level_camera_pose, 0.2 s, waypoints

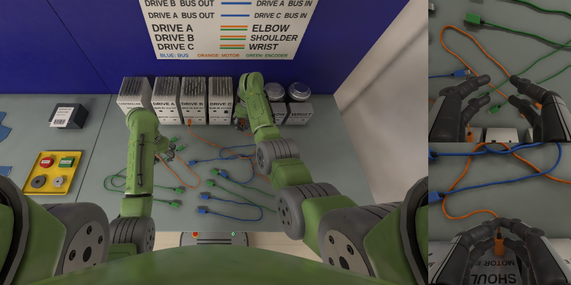R 137 756 492, 0 100 -8, -100 0 0, 0, tips 18 -3 146, 18 6 147, -18 12 145, -18 -14 146. L -210 706 314, 0 100 2, -100 0 1, 29, tips 19 22 147, 18 -22 147, -18 -23 147, -18 23 146. Base. Head 0 62. Camera 1650, 0 88 47, 100 0 0
R534689373500600492400500500000t500500500i500500500m500500500r500500500 L448676329500600502400500501029t500500500i500500500m500500500r500500500 B500500500 E500500

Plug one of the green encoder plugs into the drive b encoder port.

Rt500517487i500471479m500472483r500530483
